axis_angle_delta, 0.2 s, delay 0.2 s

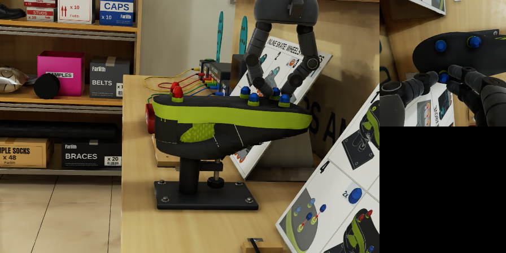R 755 -114 210, 0 0 -100, -99 16 0, 15, tips 0 -19 177, 15 18 178, -15 18 178. Base. Camera 473 -968 359, 14 96 -26, 99 -13 7

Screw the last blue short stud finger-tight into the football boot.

position: 0.0 0.3 0.0; rotation: 0.00 0.00 1.00 44.2; gripper: 1.4; thumb: 0.0 0.0 0.0; index: 0.0 0.0 0.0; middle: 0.0 0.0 0.0
base: 0.0 0.0 0.0
